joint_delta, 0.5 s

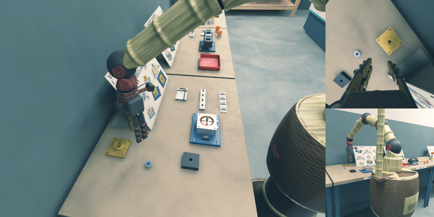R joints -3 40 20 65 0 55 -42, 755 44 88, -1 0 -100, 71 -71 -1, 52. Torso joints 277. Camera 585 487 613, 11 -73 -67, -99 -11 -4

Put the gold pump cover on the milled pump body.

R488650435340501569602500
